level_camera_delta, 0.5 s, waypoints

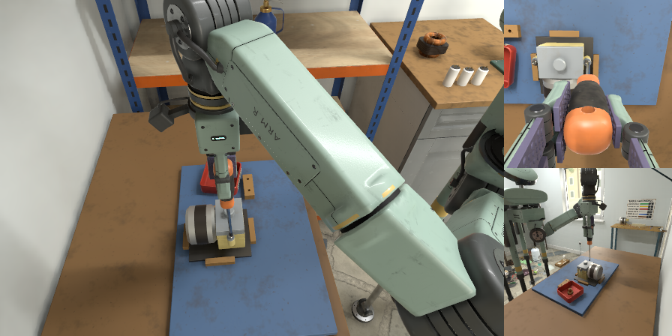R -45 380 334, 0 100 -1, 11 -1 -99, 31. Camera 632, 0 73 69, 100 0 0

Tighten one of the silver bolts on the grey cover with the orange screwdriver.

R502505506501637499489
